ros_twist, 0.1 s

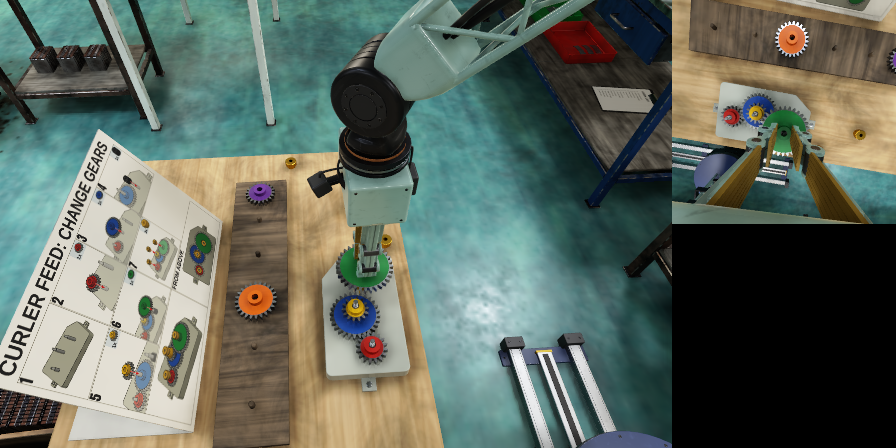R 737 -413 112, 0 0 -100, 4 -100 0, 26. Base. Camera 808 -12 719, -3 -62 -78, -100 6 -1

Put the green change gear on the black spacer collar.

twist: {linear: {x: 0.000, y: 0.000, z: -0.020}, angular: {x: 0.00, y: 0.00, z: 0.00}}
gripper: {position: 0.018}
cmd_vel: {linear: {x: 0.000, y: 0.000}, angular: {z: 0.00}}
